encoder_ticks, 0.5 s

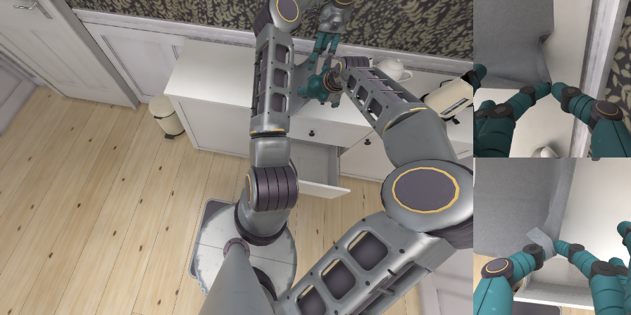R joints -60 73 31 71 141 -39 -87, 190 744 989, -6 46 -88, 99 11 -1, 0, tips 0 -13 233, 37 124 233, 0 13 236, -37 124 232. L joints -73 -48 -104 59 -65 80 -138, 213 1059 1010, 0 13 -99, -3 99 13, 0, tips 0 13 232, 37 -124 232, 0 -14 236, -37 -124 232. Torso joints 62. Camera -39 65 1738, -7 36 -93, 98 19 0
1371,2880,2401,2855,3651,1607,1059,0,0,-13,233,37,124,233,0,13,236,-37,124,232,1222,1499,865,2714,1306,2957,472,0,0,13,232,37,-124,232,0,-14,236,-37,-124,232,62

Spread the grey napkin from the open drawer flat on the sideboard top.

1377,2981,2404,2703,3634,1487,1032,0,0,2,226,37,124,233,0,-11,225,-37,124,232,1094,1423,817,2611,1271,2971,474,0,0,0,227,37,-124,232,0,8,227,-37,-124,232,62
